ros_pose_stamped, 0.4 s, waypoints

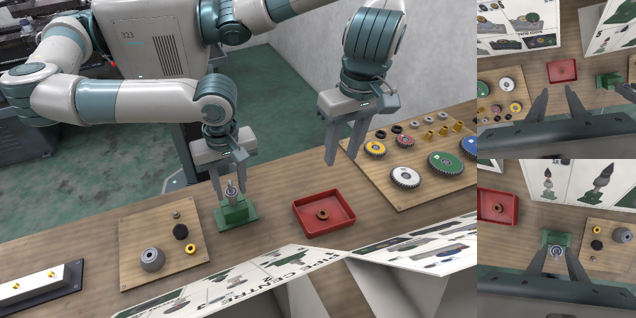R 522 233 114, 0 0 -100, 33 -94 0, 45. L 499 479 196, 0 0 -100, 31 -95 0, 43. Base. Camera 917 305 644, -68 -8 -73, -2 100 -8
right_pose: {position: {x: 0.5224, y: 0.2327, z: 0.1136}, orientation: {x: 0.986, y: 0.169, z: 0.001, w: 0.001}}
right_gripper: {position: 0.0451}
left_pose: {position: {x: 0.4992, y: 0.4791, z: 0.1959}, orientation: {x: 0.988, y: 0.156, z: -0.001, w: 0.001}}
left_gripper: {position: 0.0430}
base: {forward: 0.0000, left: 0.0000, turn_left: 0.000}

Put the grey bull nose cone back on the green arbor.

right_pose: {position: {x: 0.5263, y: 0.2274, z: 0.1806}, orientation: {x: 0.986, y: 0.169, z: 0.001, w: 0.001}}
left_pose: {position: {x: 0.4995, y: 0.4789, z: 0.1958}, orientation: {x: 0.988, y: 0.157, z: 0.000, w: 0.000}}
base: {forward: 0.0001, left: 0.0001, turn_left: 0.000}
